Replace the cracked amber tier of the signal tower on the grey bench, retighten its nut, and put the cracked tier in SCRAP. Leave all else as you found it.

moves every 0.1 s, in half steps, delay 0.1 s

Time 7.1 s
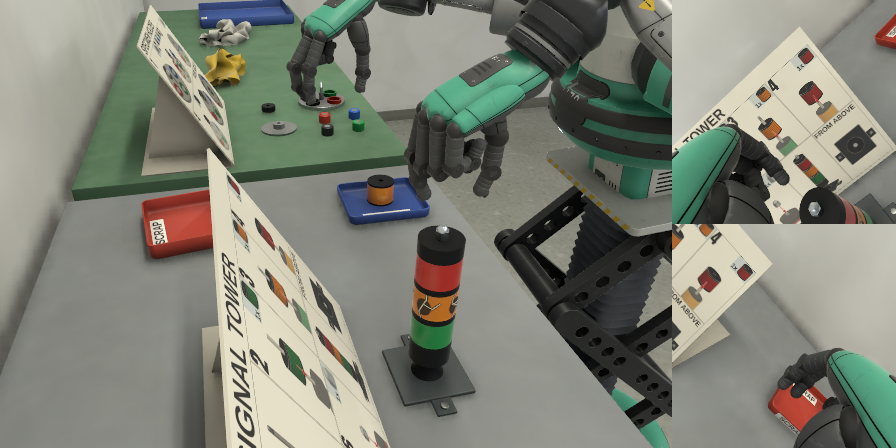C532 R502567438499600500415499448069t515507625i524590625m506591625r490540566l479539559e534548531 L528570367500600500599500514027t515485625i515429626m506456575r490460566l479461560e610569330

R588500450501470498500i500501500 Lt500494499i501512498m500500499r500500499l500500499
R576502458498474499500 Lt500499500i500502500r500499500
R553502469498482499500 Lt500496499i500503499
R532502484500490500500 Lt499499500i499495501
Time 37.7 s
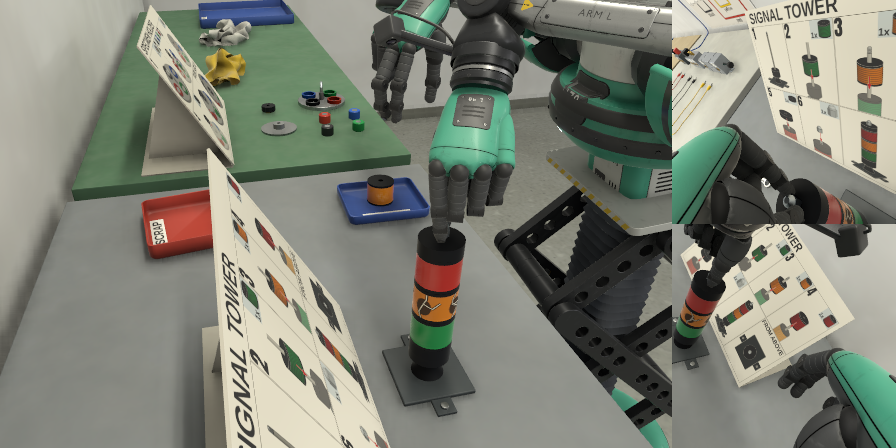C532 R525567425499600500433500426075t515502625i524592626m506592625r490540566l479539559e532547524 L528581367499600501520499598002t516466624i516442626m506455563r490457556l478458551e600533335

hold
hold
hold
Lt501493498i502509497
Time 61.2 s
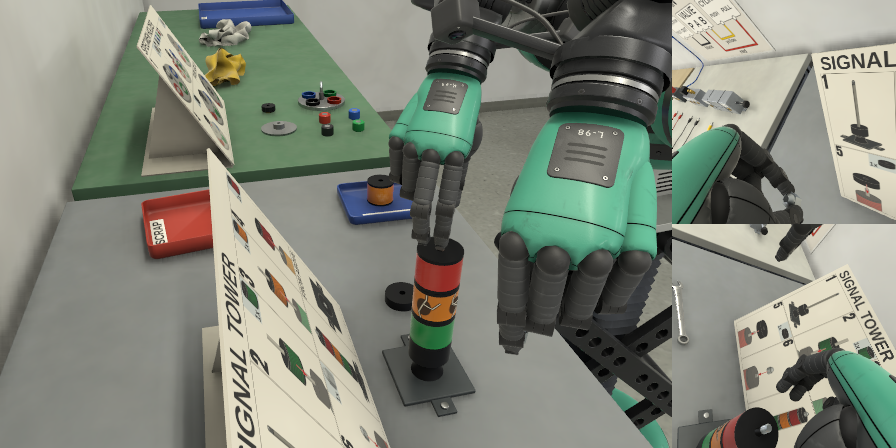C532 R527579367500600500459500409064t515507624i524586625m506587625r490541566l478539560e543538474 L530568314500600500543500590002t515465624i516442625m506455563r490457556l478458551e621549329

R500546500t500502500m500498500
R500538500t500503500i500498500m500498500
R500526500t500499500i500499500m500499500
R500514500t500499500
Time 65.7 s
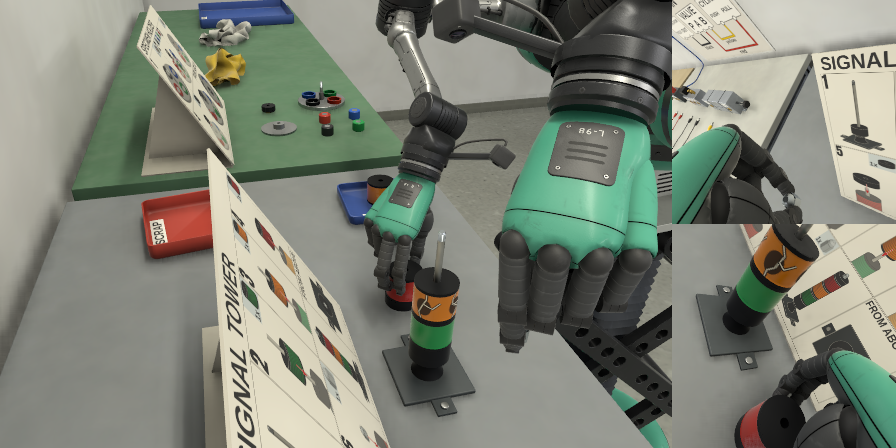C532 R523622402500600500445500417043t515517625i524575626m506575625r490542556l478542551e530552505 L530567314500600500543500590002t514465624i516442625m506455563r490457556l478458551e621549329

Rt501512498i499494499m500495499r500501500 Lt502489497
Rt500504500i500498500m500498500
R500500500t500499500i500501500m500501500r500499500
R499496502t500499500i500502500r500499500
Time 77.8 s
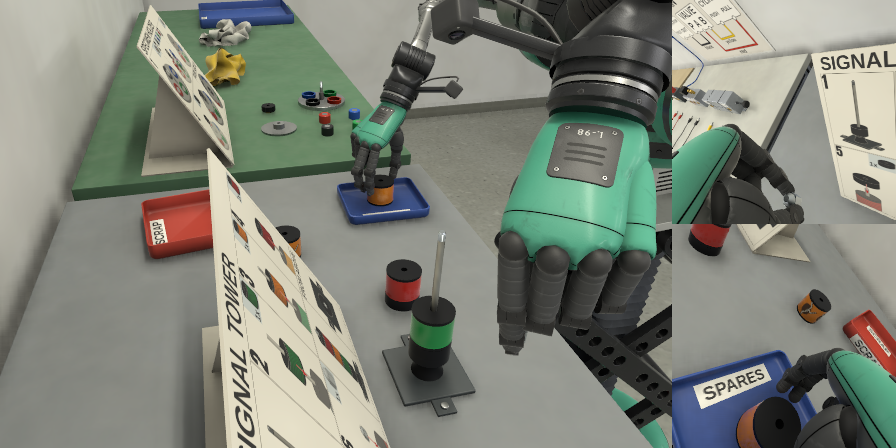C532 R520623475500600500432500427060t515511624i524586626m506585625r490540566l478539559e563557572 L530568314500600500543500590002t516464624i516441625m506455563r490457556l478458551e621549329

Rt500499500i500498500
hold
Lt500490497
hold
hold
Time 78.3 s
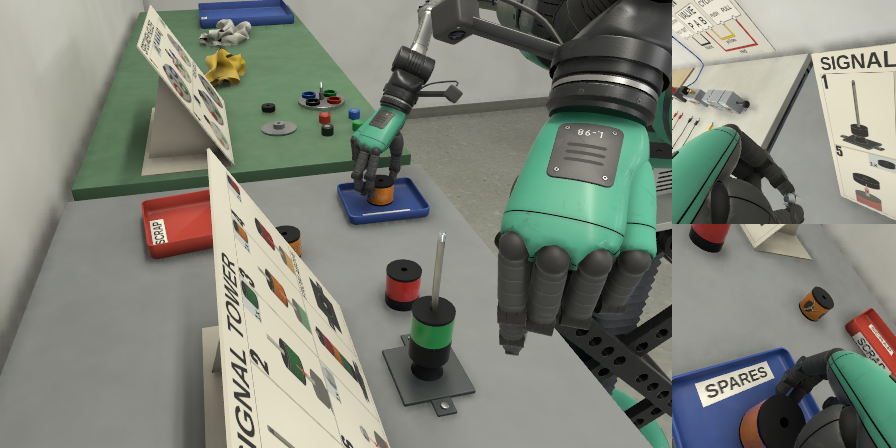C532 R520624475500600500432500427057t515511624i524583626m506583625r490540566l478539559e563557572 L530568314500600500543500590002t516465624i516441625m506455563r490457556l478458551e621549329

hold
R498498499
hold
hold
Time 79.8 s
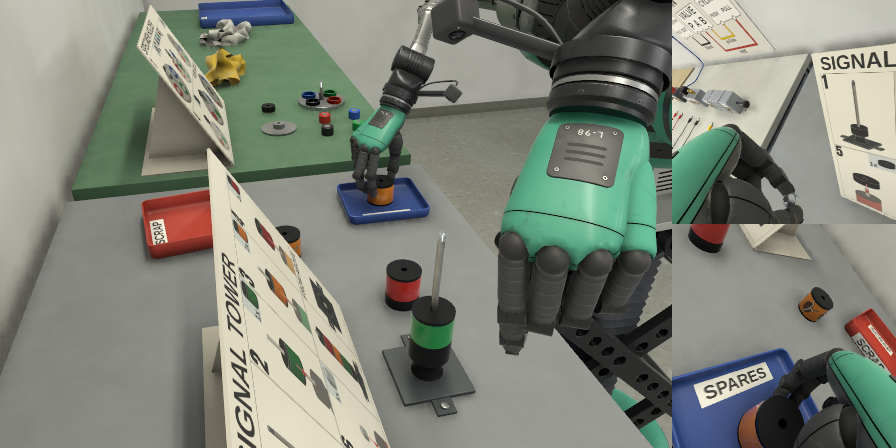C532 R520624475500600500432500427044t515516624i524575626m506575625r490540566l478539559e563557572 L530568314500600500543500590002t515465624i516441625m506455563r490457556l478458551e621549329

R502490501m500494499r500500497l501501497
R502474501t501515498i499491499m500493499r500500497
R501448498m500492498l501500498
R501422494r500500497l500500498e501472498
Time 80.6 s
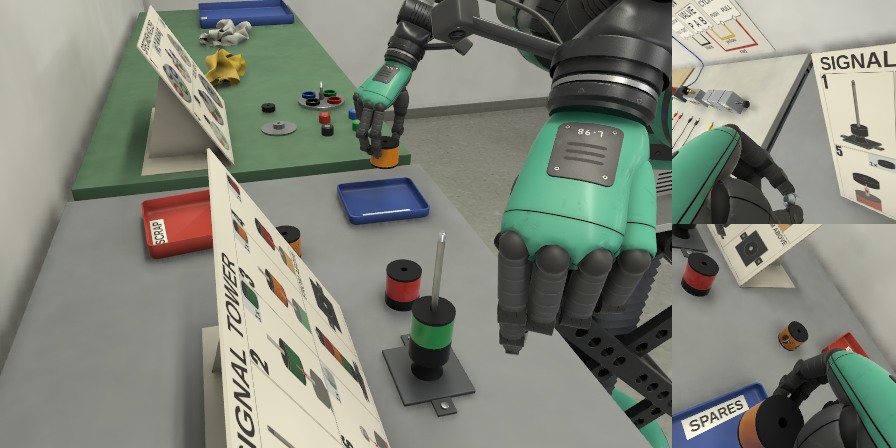C532 R521600469500600500432499426042t515517624i524575626m506574625r490540559l479540554e562550571 L530567314500600500543500590002t515465624i516441625m506455563r490457556l478458551e621549329

R521436415501494498500
R520446406500494500500r500501498l500501498 Lt500490497i502511496
R523452401500494500500e443452417
R525454401500494500500e451454410
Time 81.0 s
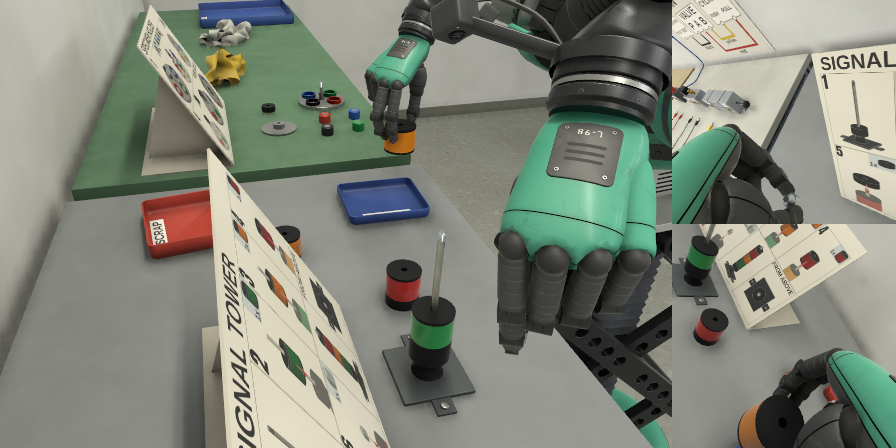C532 R526587450500600500436500423042t515517624i524575626m506574625r490541557l478541552e549540557 L530568314500600500543500590002t515465624i516442625m506455563r490457556l478458551e621549329

R524454403499492502500t502515497r500502499e462458410
R522454402497492501500e469462407
R519456399498492499500e476466403
R516458397498492499500e483470402
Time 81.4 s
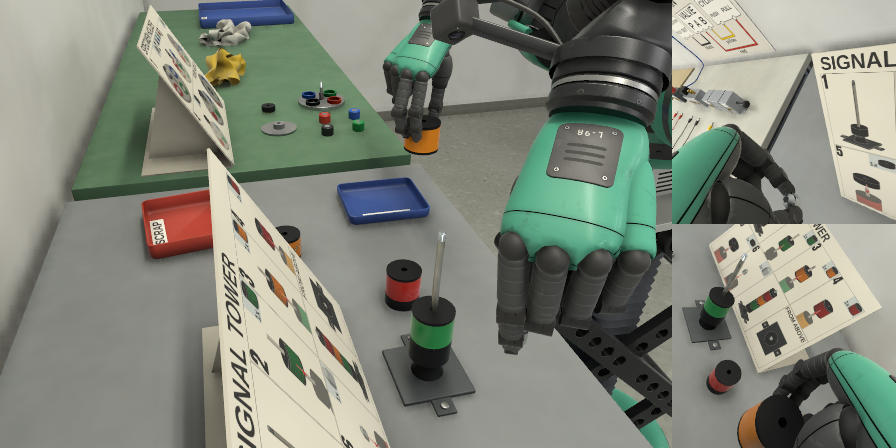C532 R531577429500600500440500420042t516517624i524575626m506574625r490543555l478542551e540531536 L530567314500600500543500590002t515465624i517442625m506455563r490457556l478458551e621549329

R513464398498492499500
R509464397499492502500
R503470396499490502500
R498476394497490501500
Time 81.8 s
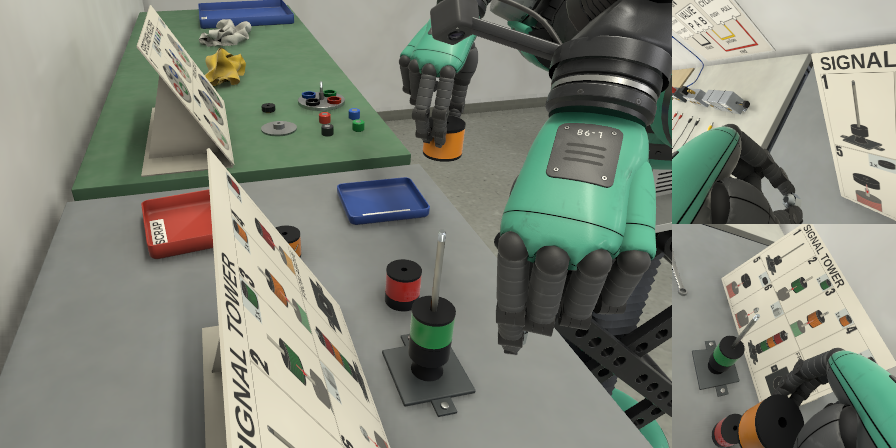C532 R534569406500600501446501416042t516517624i524575626m506574625r490543555l478542551e537525514 L530568314500600500543500590002t514465624i517442625m506455563r490457556l478458551e621549329

R489484394497490501500
R478492393497488501500
R474498396497488501500
R473502400497488501500
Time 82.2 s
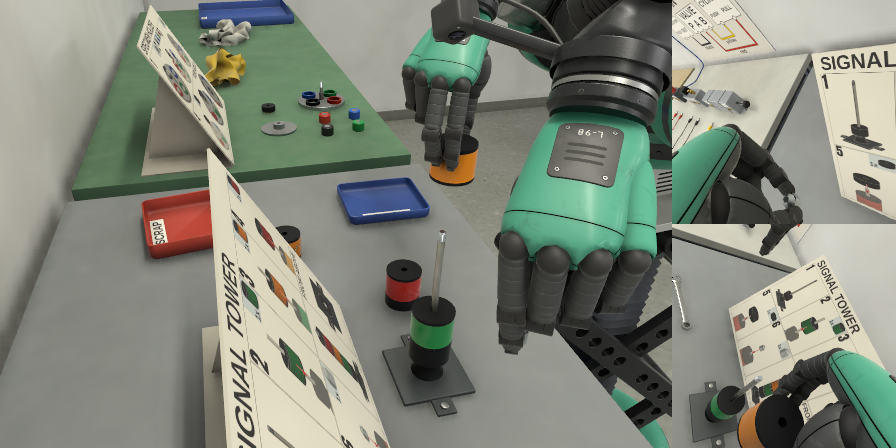C532 R531566382501600501453501412042t516517624i524575626m506574625r490543555l478542551e540527491 L530568314500600500543500590002t514465624i517442625m506455563r490457556l478458551e621549329

R478510422497490501500
R485522456
R490522482498498504500
Rt500515498
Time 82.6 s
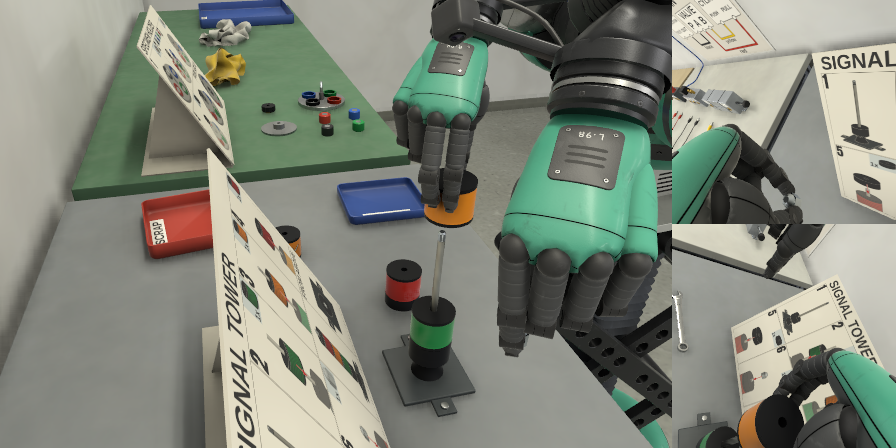C532 R528569367501600501458501409042t516517624i524575626m506574625r490543555l478542551e545533474 L530568313500600500543500590002t514465624i517442625m506455563r490457556l478458551e621549329

hold
R497500501
hold
Lt502489496
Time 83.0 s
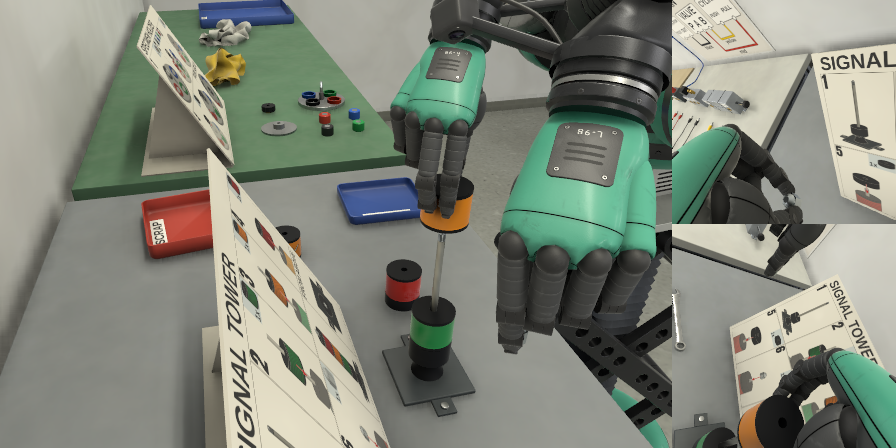C532 R527570367500600500459500409042t515517624i524575626m506574625r490543555l478542551e545533473 L530568314500600500543500590002t514465624i517442625m506455563r490457556l478458551e621549329

R499504502
R499514502
R500522500
R500520500
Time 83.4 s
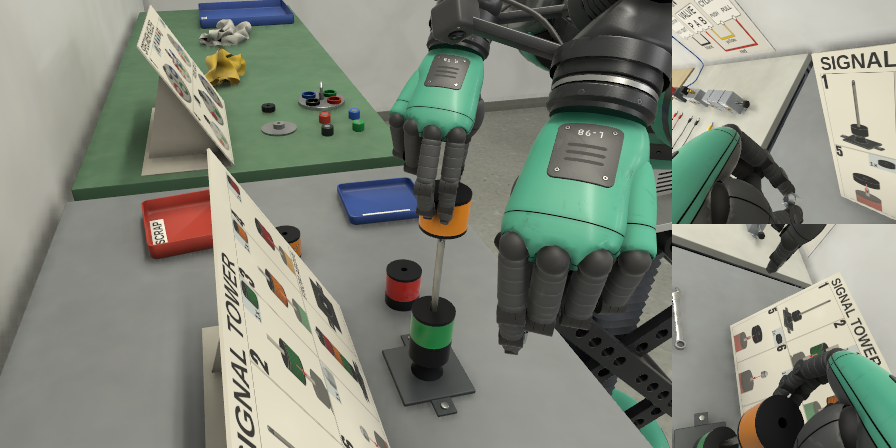C532 R527573367500600500459500409042t515517624i524575626m506574625r490543555l478542551e544535473 L530568314500600500543500590002t515465624i517442625m506455563r490457556l478458551e621549329

R500512500
hold
R502500501
hold
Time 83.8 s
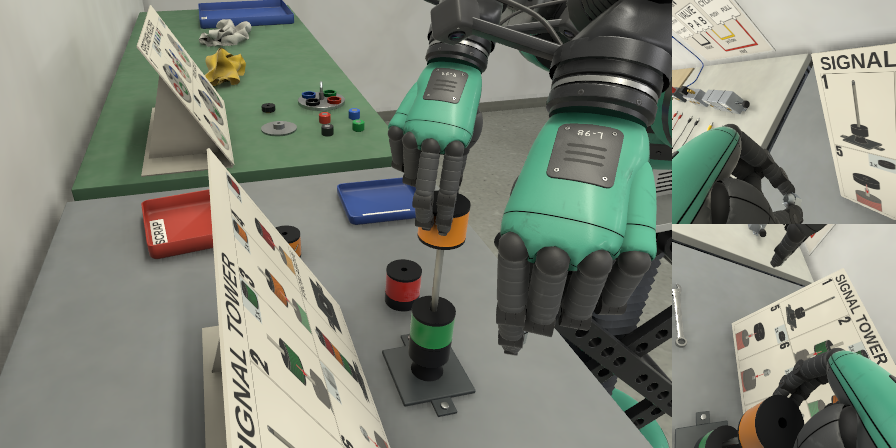C532 R527575367500600500459500409042t515517624i524575626m506574625r490543555l478542551e544535474 L530568314500600500543500590002t515465624i517442625m506455563r490457556l478458551e621549329

hold
R500512500
R500528500
R500548500
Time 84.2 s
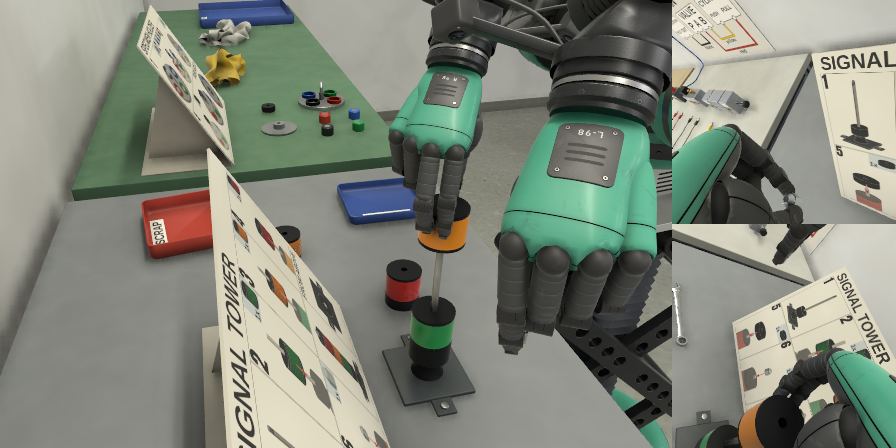C532 R527577367500600500459500409042t515517624i524575626m506574625r490543555l478542551e544536474 L530568314500600500543500590002t515465624i517442625m506455563r490457556l478458551e621549329

R502560501
R501568503
R500566500e489540504
R500556500e490542502
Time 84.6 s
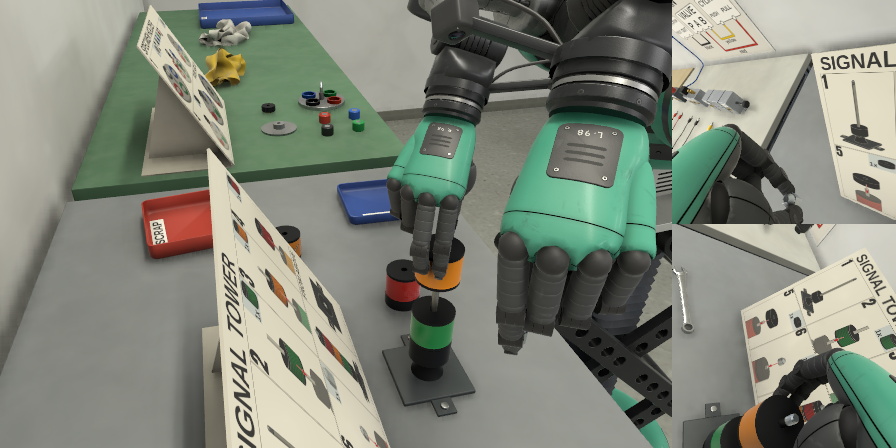C532 R527590367500600500459500409042t515517624i524575626m506574625r490543555l478542551e542540474 L530568314500600500543500590002t515465624i517442625m506455563r490457556l478458551e621549329

R502546501e493536501
R502534501e495530502
R500522500e497524501
R500510500
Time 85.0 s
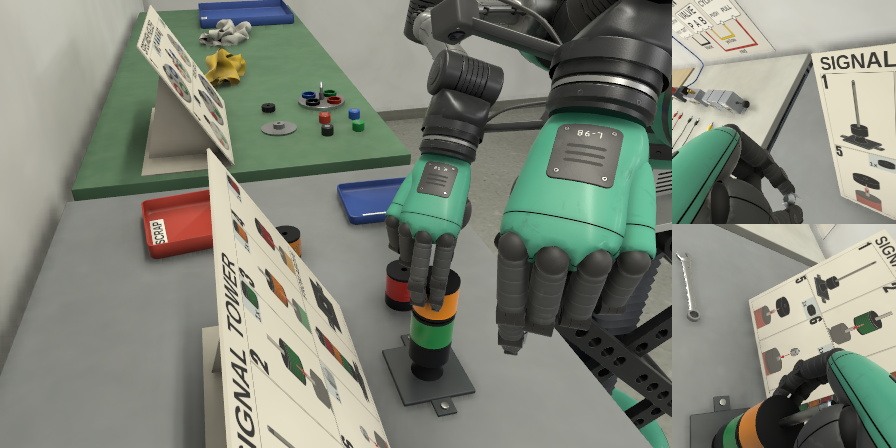C532 R527600367500600500459500409042t515517624i524575626m506574625r490543555l478542551e540549474 L530568314500600500543500590002t515465624i517442625m506455563r490457556l478458551e621549329

hold
R500506500500500500500
Rt502515497m499494498
Rt502512498i500494499m499495499
R500504500t501504500i500498500m500498500
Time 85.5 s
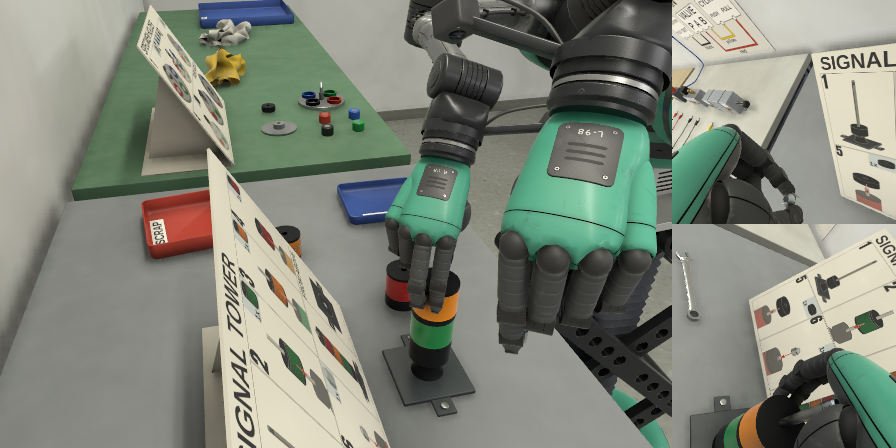C532 R527600367500600500459500409042t515517624i524575626m506574625r490543555l478542551e540550475 L530568314500600500543500590002t515465624i517442625m506455563r490457556l478458551e621549329

R500502500t500499500i500501500m501501500
R500500500t500499500
R500496500t500498500i500502500m500502500
R501482503t500498500i500503500m500503500
R501464503t500495500i500507500m500506500r500499501l500499501
R500440500t500491500i500511500m500511500r500499502
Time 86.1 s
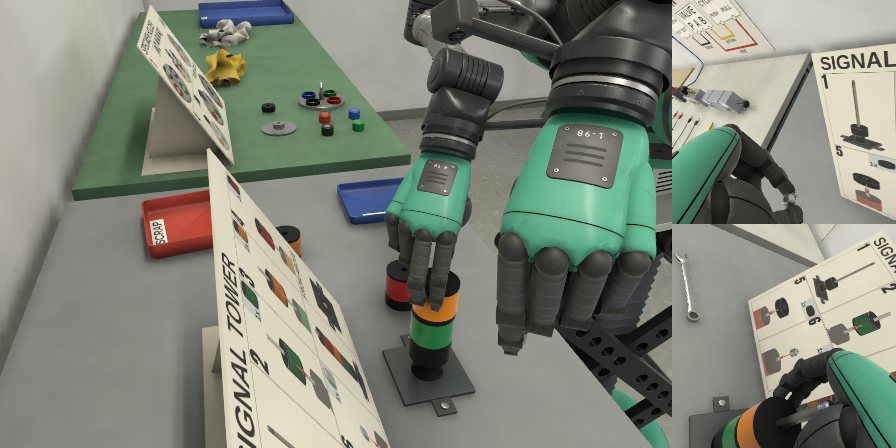C532 R527596367500600500459500409050t514513624i524579626m506578625r490543556l478542551e540548475 L530568314500600500543500590002t515465624i517442625m506455563r490457556l478458551e621549329

R500418500t500488500i500513500m500514500r500498506l501498505
R500404504r500499504l501499503e511448500
R498404514500502500500t501495500r500498507l501499506e509440509
R494430548500506500500e491454544
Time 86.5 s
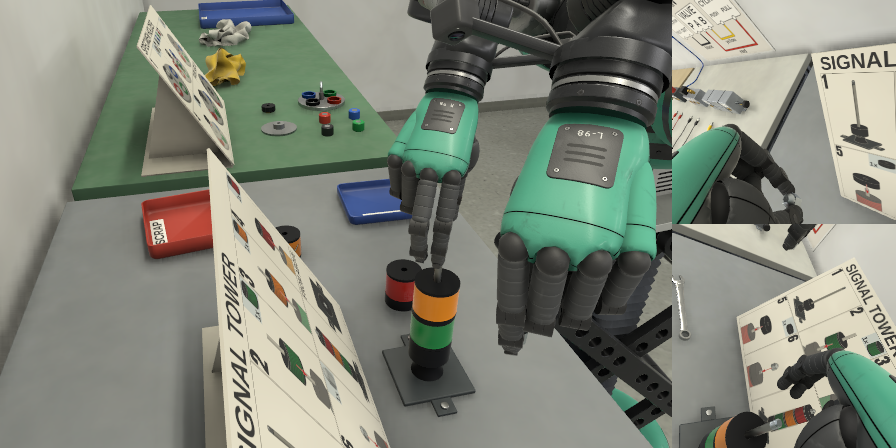C532 R527577369500600500458500409075t515502624i524592626m506591625r490541561l479540555e542538475 L530568314500600500543500590002t515465624i517442625m506455563r490457556l478458551e621549329

R492464582500510500500r500499505l500499504e473470580
R488492600501514498500l500500502e470480596
R487506602501514498500
R490532594501512498500
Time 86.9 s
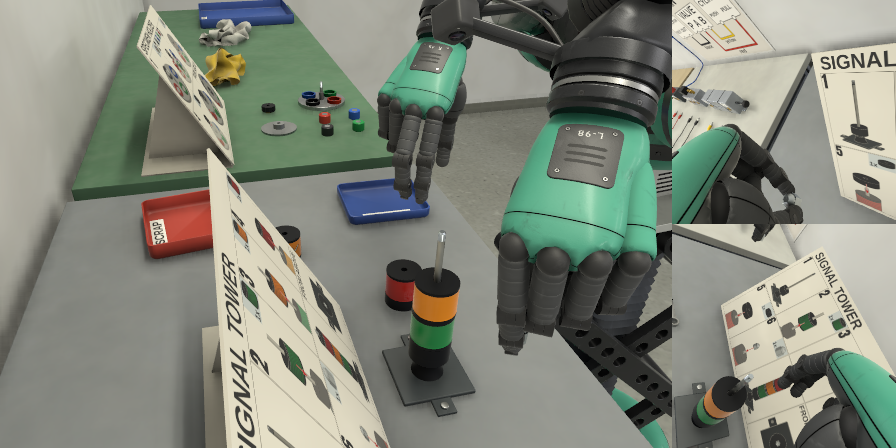C532 R524573388500600499450499413075t515501624i524592626m506592625r490540566l478539559e536533495 L530567314500600500543500590002t515465624i517442625m506455563r490457556l478458551e621549329

R494560581503510499500e478526578
R497584556503508499500e481544551
R496596533e486544531
R497598516
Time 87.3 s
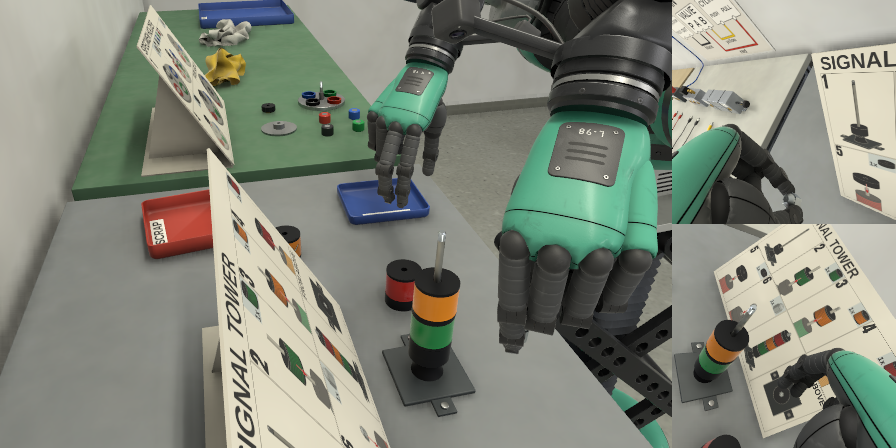C532 R523589401500600500445500417075t515501624i524592626m506592625r490540566l479539560e532540507 L530568314500600500543500590002t515465624i517442625m506455563r490457556l478458551e621549329

R501588507
R503570503500502500500
R502544501
R500520500
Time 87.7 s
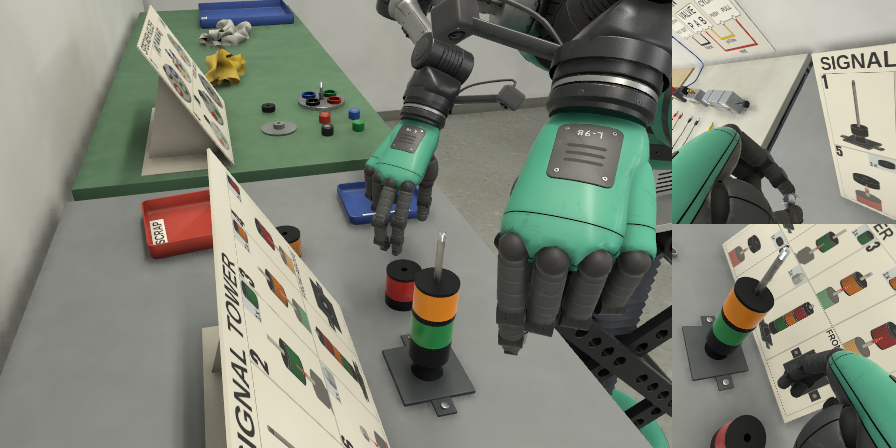C532 R523604402500600500444500417075t515501624i524592626m506592625r490540566l479539560e531546507 L530568314500600500543500590002t515465624i517442625m506455563r490457556l478458551e621549329

hold
R500500500
hold
R502502501t500502500i500499499m500497500
R499516502t500505500i500494499m500495500
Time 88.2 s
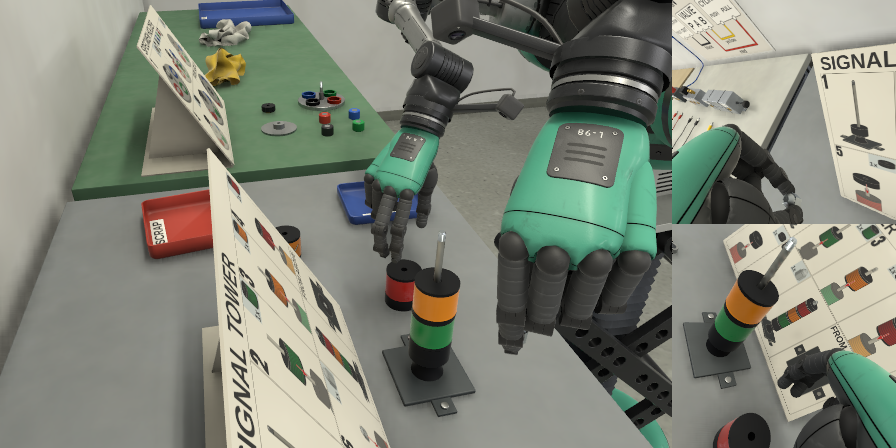C532 R523606402500600500444500417075t515502624i524591626m506591625r490540566l479539560e531547507 L530568314500600500543500590002t515465624i517442625m506455563r490457556l478458551e621549329

R499534502i500496500m500495500
R499550502t500505500i500494500m500495500
R499560502t500504500m500496500
R500554500t500501500i499500500m500499500
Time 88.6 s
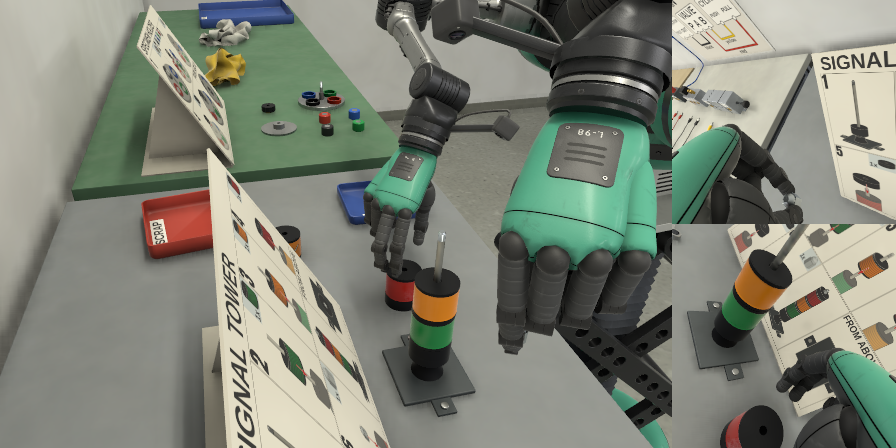C532 R523614402500600500444500417064t515507624i524586625m506586625r490540566l479539560e530550507 L530568314500600500543500590002t515465624i517442625m506455563r490457556l478458551e621549329

R502542501t500505500i500498500m500497500r500500499
R502522501t499501500i500499500m500499500r499500500
Rt500503500i500497500m500498500
Rt499500500i500499500m500500501
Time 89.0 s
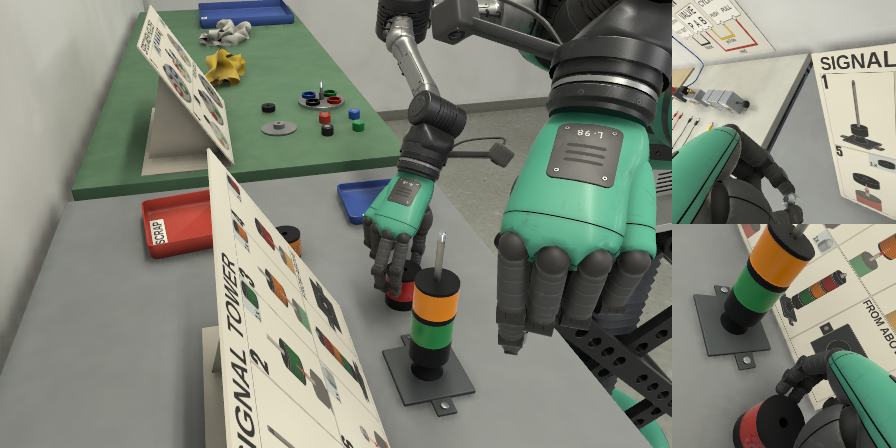C532 R523622402500600500444500417058t515510624i524583625m506583625r490540566l478539560e530555506 L530568314500600500543500590002t515465624i517442625m506455563r490457556l478458551e621549329

Rm500500501
Rt500502500i500497500m500497500
Rt500505500i500495500m500494499
Ri500495500m500494499
Rt500504500i500495500m500495500
Rt500504500i500495500m500495500
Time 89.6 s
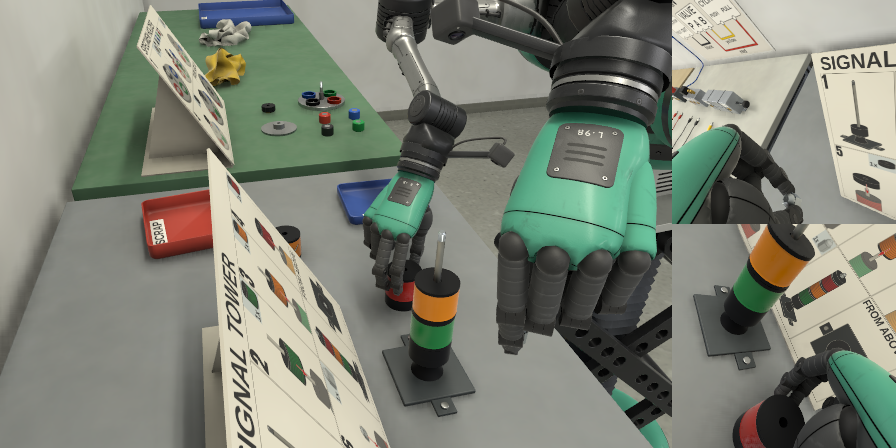C532 R523622402500600500444500417048t515515625i524578625m506577625r490540566l478539560e530555506 L530568314500600500543500590002t515465624i517442625m506455563r490457556l478458551e621549329

R500500500t500504500i500495500m500495500
Rt500500499i500499500m500499500
Rt500506499i500498499m500498499r501500499
Rt501512498i499496499m500496498r501500497l501500497
Rt501516498i499494499m500494498
R500496500r500500497
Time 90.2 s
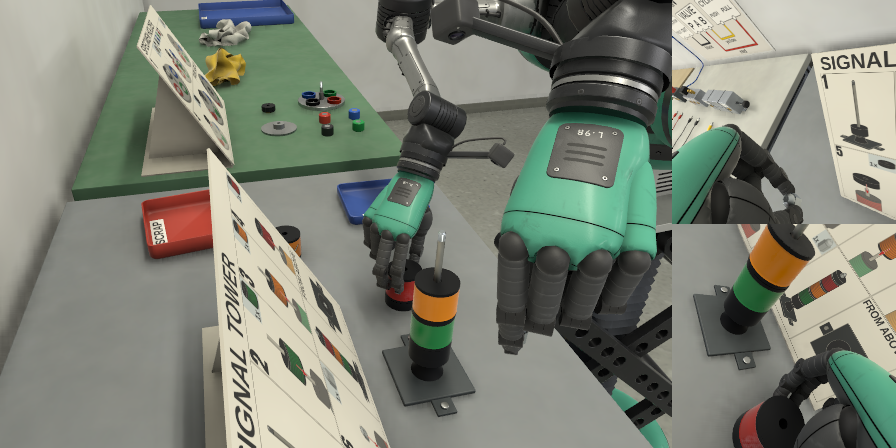C532 R523622402500600500444500417044t515516624i524575625m506575625r490540564l479539558e530555506 L530568314500600500543500590002t515465624i517442625m506455563r490457556l478458551e621549329

R500482500i499492499m500493499r500500497l501500498
R500464500l500500498
R500440500r500500497l500500498
R500418500r500500497l500500498
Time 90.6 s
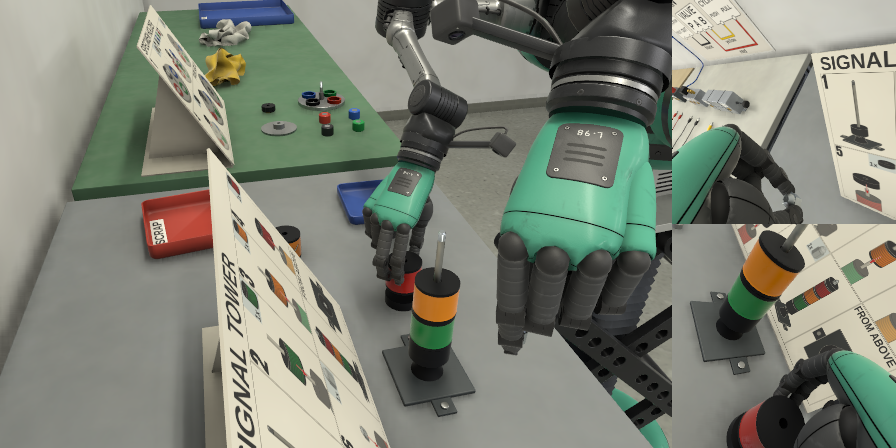C532 R523614402500600500444500417043t515517624i523575625m506575625r491540561l479539555e530551507 L530568314500600500543500590002t515465624i517442625m506455563r490457556l478458551e621549329

R499402502
R500396500r499501498l500501498
R500394500
R501394498
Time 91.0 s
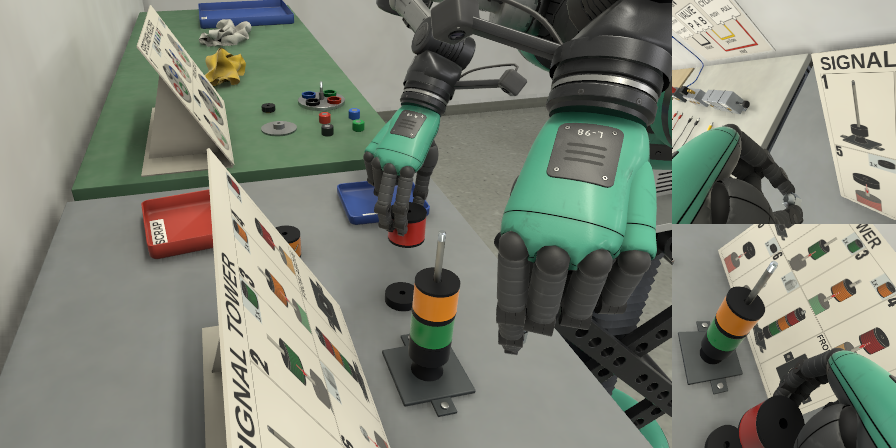C532 R523592402500600500444500417043t515517624i523575625m506575625r490540558l479540553e532541508 L530568314500600500543500590002t515465624i517442625m506455563r490457556l478458551e621549329

R500396489500498500500r500501499l500501498 Lt503489497
R503400475500496500500
R507416450500492500500
R509436427500490500500i500493499r500501499
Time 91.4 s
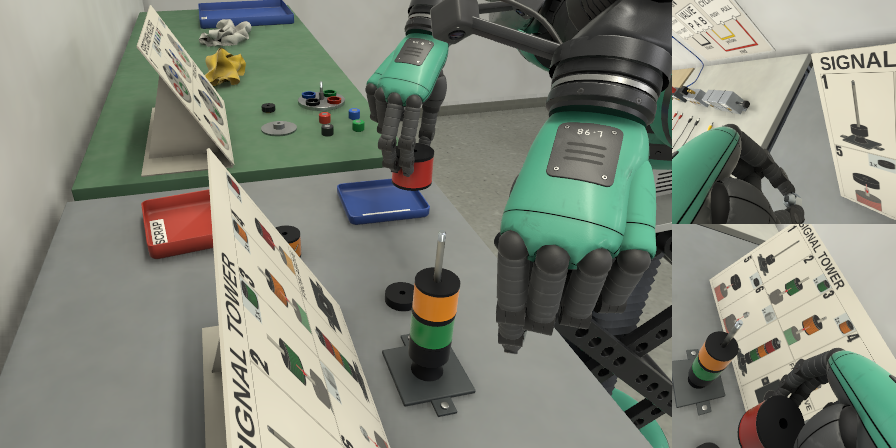C532 R523573398500600500446499416043t515517624i523575625m506575625r490541557l478541551e534535506 L530567314500600500543500590002t517465624i517442625m506455563r490457556l478458551e621549329

R511462408500488500500e527476411
R512484400500488500500e536478406 Lt500489497
R511498402500488500500r500501499
R511506413499488502500
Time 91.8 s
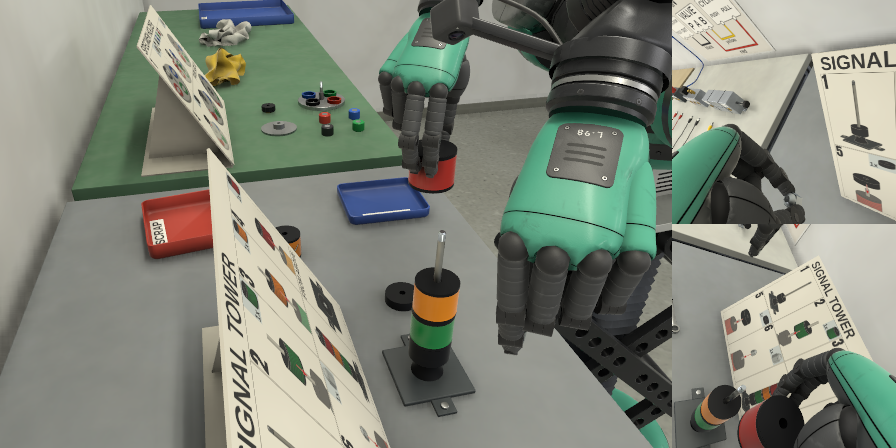C532 R526566378501600501454501411043t515517624i524575625m507575625r490542556l478541551e540530487 L530568314500600500543500590002t517465624i517442625m506455563r490457556l478458551e621549329

R507518442497492501500
R502524472
R499516493
R500506500499500502500
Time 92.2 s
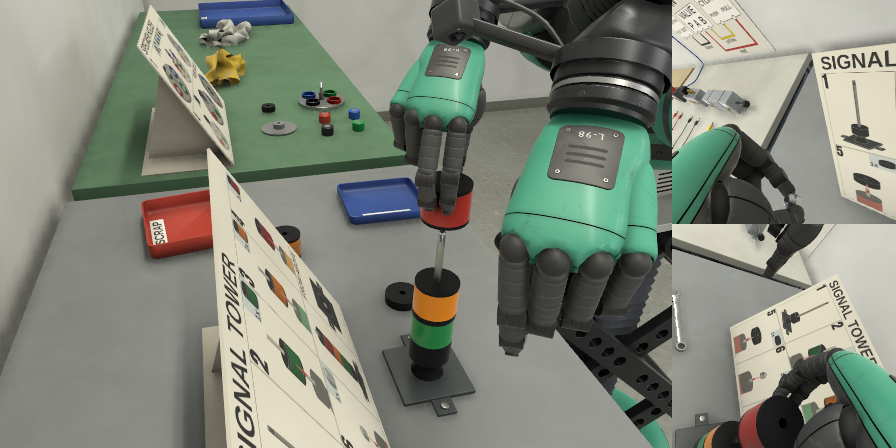C532 R527570367501600500458500409043t515517624i524575625m507575625r490543556l478541551e545534473 L530568314500600500543500590002t516465624i517442625m506455563r490457556l478458551e621549329

hold
hold
R501510498
R499520497
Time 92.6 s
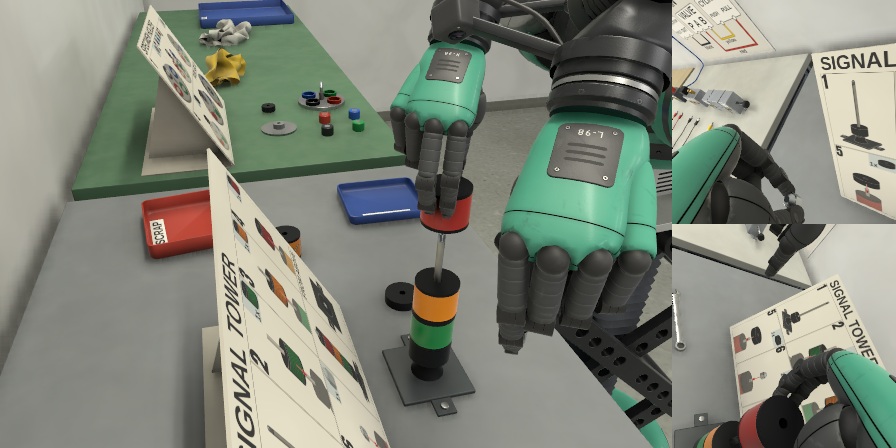C532 R527571367500600500459500409043t515517624i524575625m507575625r490543556l478541551e545534473 L530568314500600500543500590002t516465624i517442625m506455563r490457556l478458551e621549329

R500522500
R500516500
R500508500
hold
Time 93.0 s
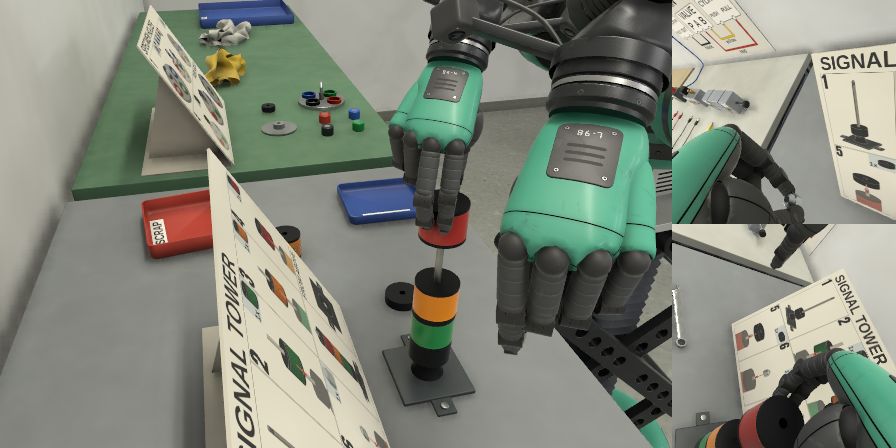C532 R527575367500600500459500409043t515517624i524575625m507575625r490543556l478541551e544536473 L530568314500600500543500590002t516465624i517442625m506455563r490457556l478458551e621549329

hold
hold
R501510503
R501524503
R500540500
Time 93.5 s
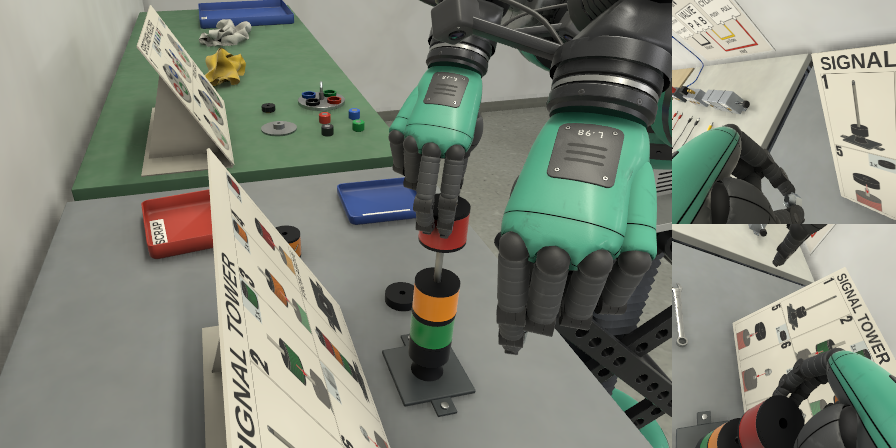C532 R527576367500600500459500409043t515517624i524575625m507575625r490543556l478541551e544536474 L530568314500600500543500590002t516465624i517442625m506455563r490457556l478458551e621549329

R501550498
R500548500 Lt499489496
R500536500
R502526501
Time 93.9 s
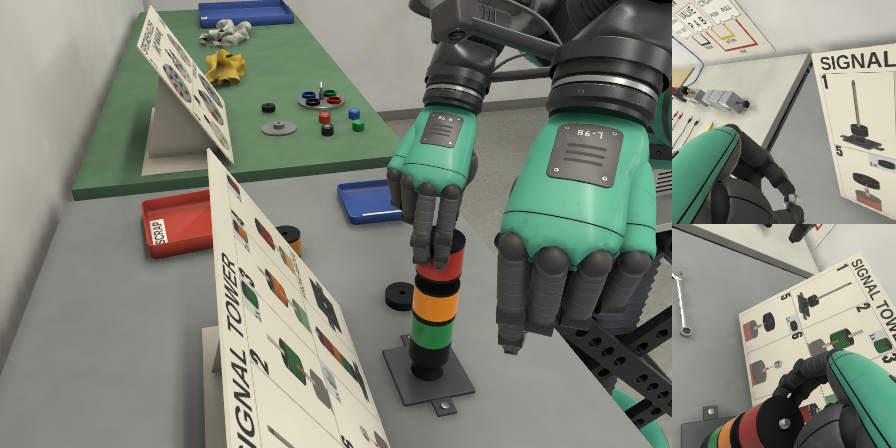C532 R527586367500600500459500409043t515517624i524575625m507575625r490543556l478541551e542540474 L530568314500600500543500590002t515465624i517442625m506455563r490457556l478458551e621549329

R502520501
R500510500
hold
Lt502489497
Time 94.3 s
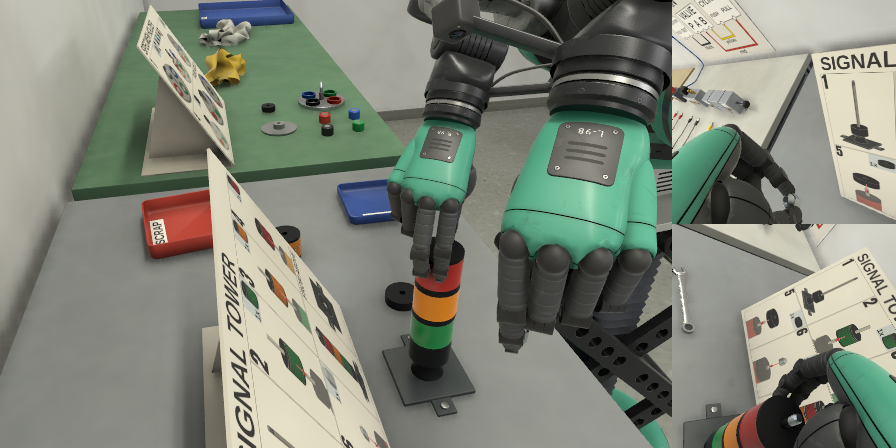C532 R527589367500600500459500409043t515517624i524575625m507575625r490543556l478541551e542541474 L530567314500600500543500590002t514465624i517442625m506455563r490457556l478458551e621549329

hold
Rt501511499i499495500m500495499
Rt500504500i500498500m500498500
R500502500t500499500i500501500m500501500
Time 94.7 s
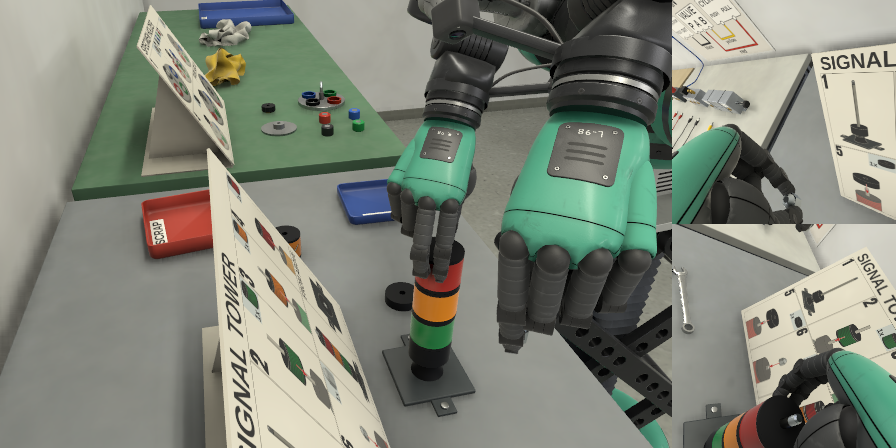C532 R527589367500600500459500409044t515516624i524575625m507575625r490543556l478541551e542541474 L530568314500600500543500590002t515465624i517442625m506455563r490457556l478458551e621549329

Rt500499500
R500496500t500498500i500502500m500502500
R499482502t500498500i500503500m500503500
R499464502t500495500i500506500m500507500r500499501l500499501
R499440502t500490500i500511500m500511500r500497503l501498503
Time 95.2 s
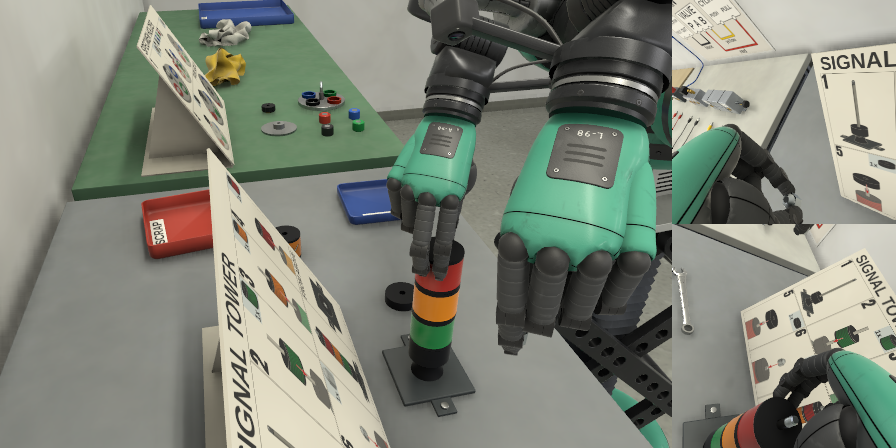C532 R527586367500600500458500409051t515513624i524578625m507579625r490542556l478541551e542540474 L530568314500600500543500590002t515465624i517442625m506455563r490457556l478458551e621549329

R500424511t500489500i500513500m500513500r500498506l501498505
R497436540500506500500
R492460575500510500500i499505500r500500503
R489482598500512500500r500500502l500501503
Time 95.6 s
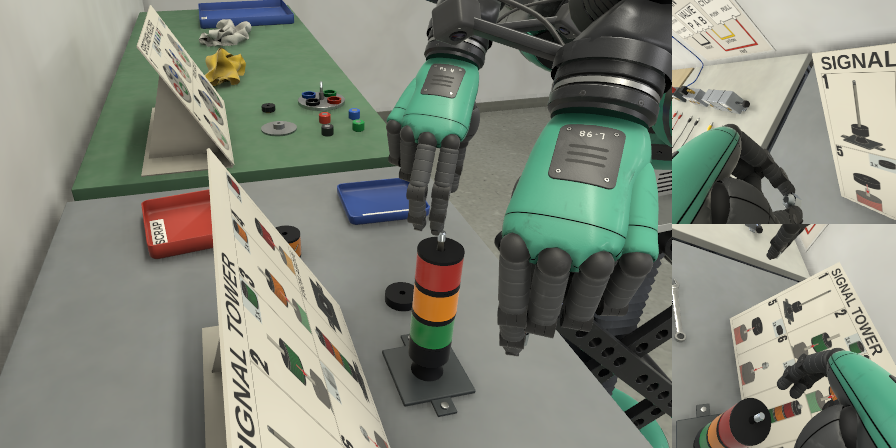C532 R526573375499600500455500411074t515502624i524591625m507591625r490540562l479539556e540533483 L530568313500600500543500590002t515465624i517442625m506455563r490457556l478458551e621549329

R486500603501514498500r500500502
R489528596501512498500r500500502l500500503 Lt503489497i501510497
R493552584501510498500r500500502
R494576561503508499500r500500502e488514560
